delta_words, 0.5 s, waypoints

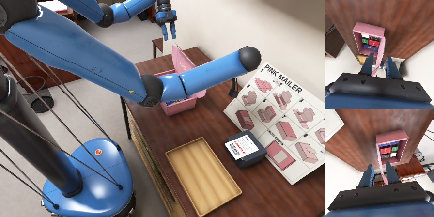R 211 528 615, -26 82 51, -91 -3 -42, 35. L 54 527 944, 23 82 -53, 91 2 42, 35. Base. Camera 764, 2 76 65, 100 -3 0

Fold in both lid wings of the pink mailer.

R left 8 down 41 away 25 cw 1 tipright 1 close 35 L right 22 down 42 near 25 tipaway 1 cw 1 tipright 1 close 35
